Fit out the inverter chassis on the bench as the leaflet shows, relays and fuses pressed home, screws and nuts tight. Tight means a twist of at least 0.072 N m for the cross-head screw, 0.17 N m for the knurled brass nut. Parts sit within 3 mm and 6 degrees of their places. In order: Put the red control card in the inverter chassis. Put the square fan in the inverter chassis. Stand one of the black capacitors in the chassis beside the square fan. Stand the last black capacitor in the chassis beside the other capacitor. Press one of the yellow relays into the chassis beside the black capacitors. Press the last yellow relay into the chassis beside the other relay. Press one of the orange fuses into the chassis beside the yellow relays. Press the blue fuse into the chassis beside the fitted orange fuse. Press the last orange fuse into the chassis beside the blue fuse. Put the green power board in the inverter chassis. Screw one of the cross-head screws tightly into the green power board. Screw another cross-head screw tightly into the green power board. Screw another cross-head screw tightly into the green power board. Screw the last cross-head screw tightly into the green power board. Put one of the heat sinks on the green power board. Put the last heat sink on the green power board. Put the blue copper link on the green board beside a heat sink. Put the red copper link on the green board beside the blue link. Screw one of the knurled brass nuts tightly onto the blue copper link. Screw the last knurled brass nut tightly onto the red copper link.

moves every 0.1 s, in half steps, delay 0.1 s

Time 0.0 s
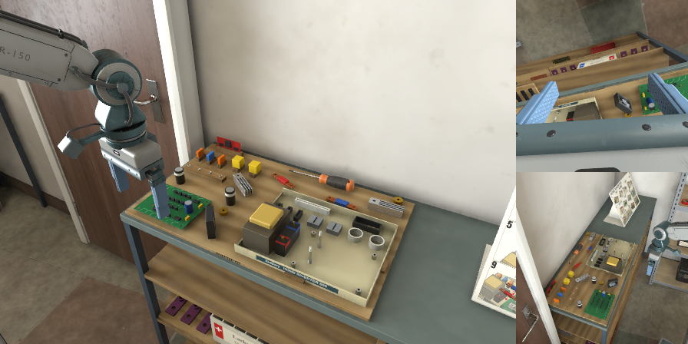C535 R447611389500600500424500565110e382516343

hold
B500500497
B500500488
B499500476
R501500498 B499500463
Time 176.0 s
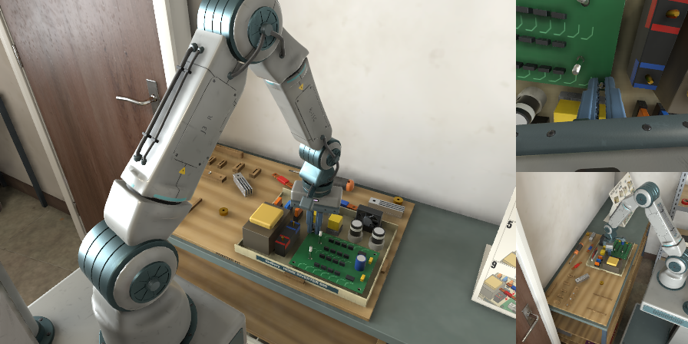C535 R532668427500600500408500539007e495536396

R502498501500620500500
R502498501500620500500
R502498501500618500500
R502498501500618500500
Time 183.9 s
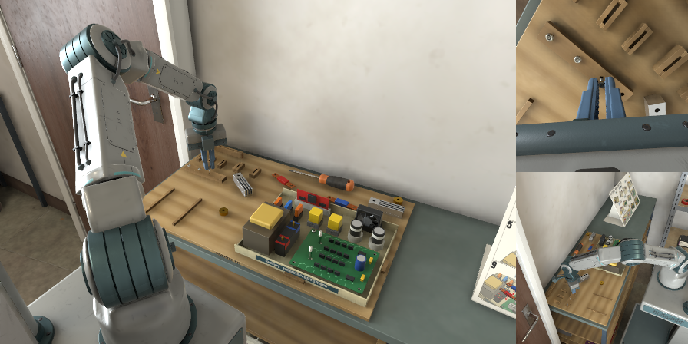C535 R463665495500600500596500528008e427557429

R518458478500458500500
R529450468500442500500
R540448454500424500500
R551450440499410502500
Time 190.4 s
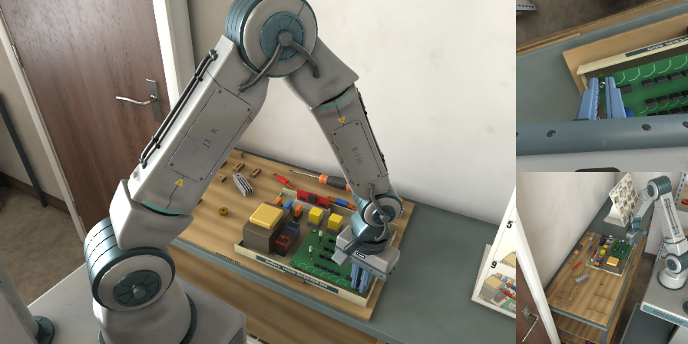C535 R551668384500600501442499582007e505534379

R498502499499620502500
R498502499500622500500
R499502502500622500500e485514552
R499504502499620502500
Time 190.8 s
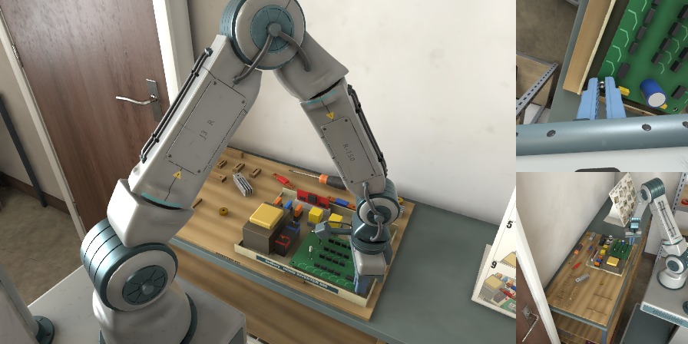C535 R551668384500600501517499599007e503535386

R499504502499620502500
R499504502500620500500
R500504500500620500500
R500504500500620500500
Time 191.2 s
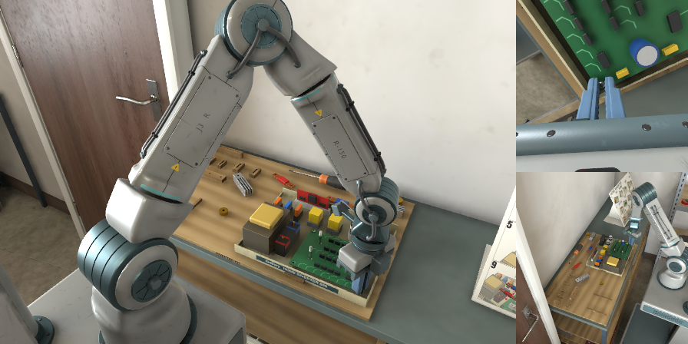C535 R551668384500600501587500549007e500539396

R500504500498620499500
R500504500499620502500
R499504502500620500500
R500504500498620499500
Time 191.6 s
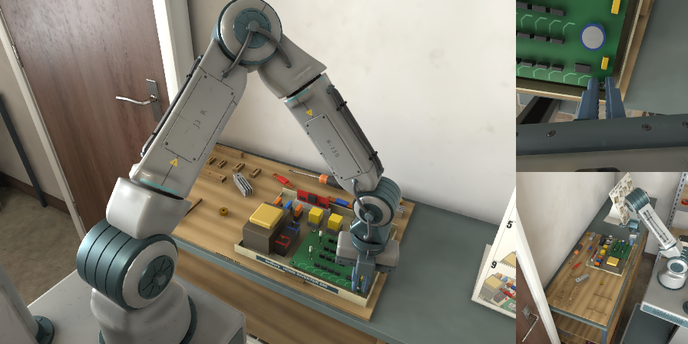C535 R552668384500600500588500453007e496545408

R500504500499620502500e485540552
R500504500500620500500
R500504500498612499500
R502504501498572499500
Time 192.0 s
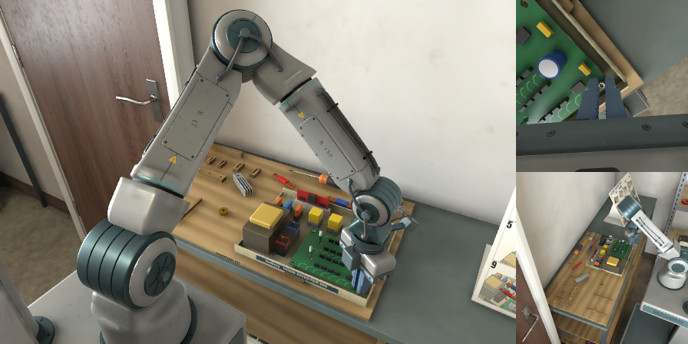C535 R552668383500600500530500405007e493551415

hold
R503504499500504500500
hold
R501504498500500500514
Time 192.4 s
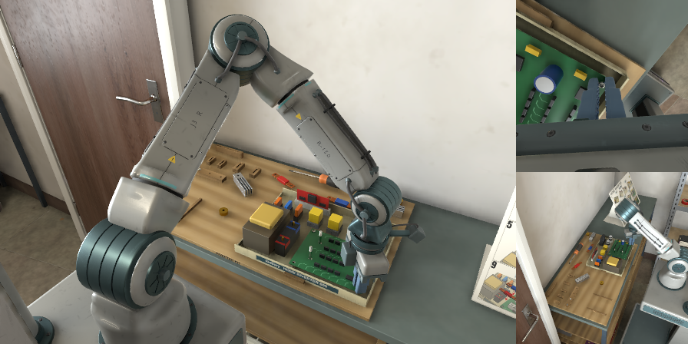C535 R552668383500600500509500400007e493553418

R500504500500500500509
R500504500
hold
R500500500500492500500
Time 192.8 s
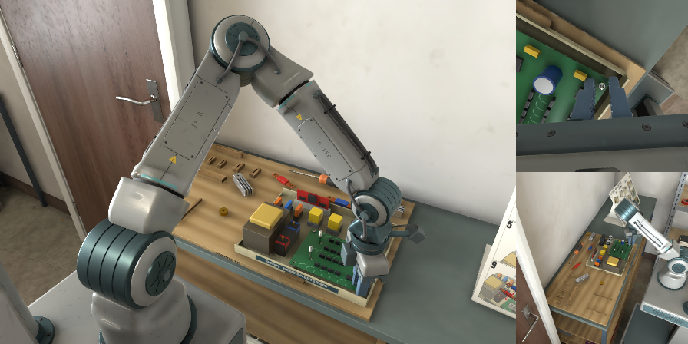C535 R552668383500600500509500400016e493554418

R500492500500450500500
R500486500500406500500
R501490498500384500500
R500496500500380500500
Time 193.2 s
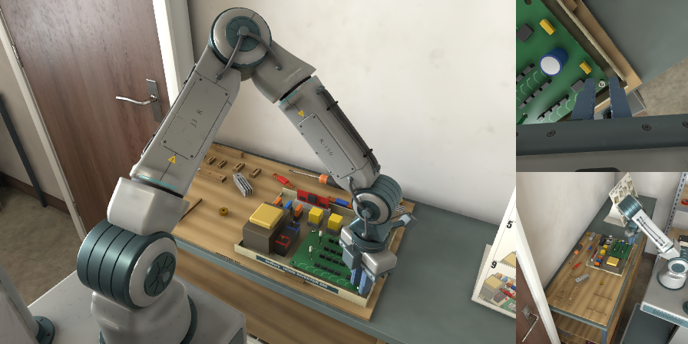C535 R552667384500600500553500415016e493550415

R500500500500380500500
R498500499500380500500e512474461
R498500499500380500500
R500500500500382500500
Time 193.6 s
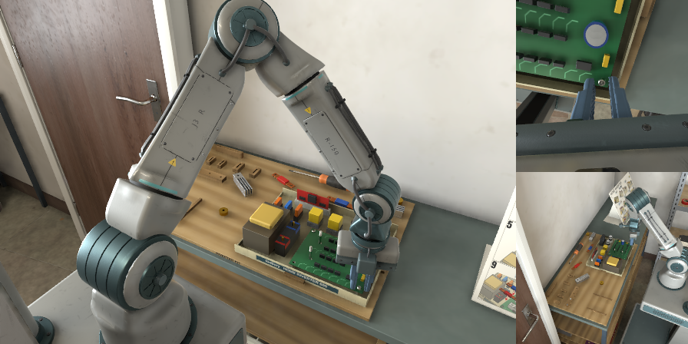C535 R552667384500600500599500488016e496543406

R500498500502382501500
R500498500502380501500
R500500500500380500500
R500500500500380500500
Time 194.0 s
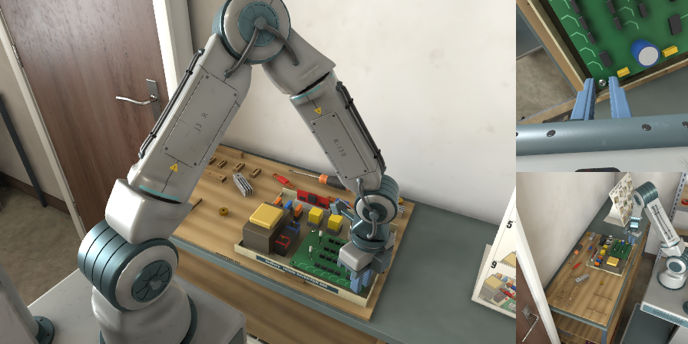C535 R551666384500600501571499570016e499538395

R500500500500382500500
R500500500500382500500
R500500500500382500500
R500500500500380500500
